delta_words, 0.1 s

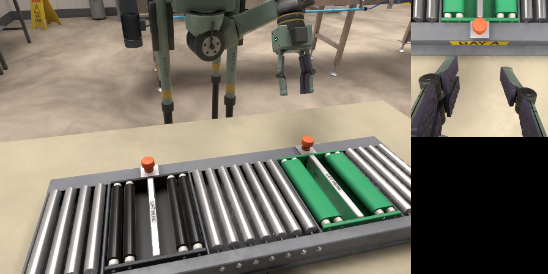R 226 317 657, 11 87 -49, -98 0 -21, 50. Base. Camera 1307, 0 58 81, 100 -1 0

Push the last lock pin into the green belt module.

R left 1 up 5 away 4 tipaway 2 B500500500
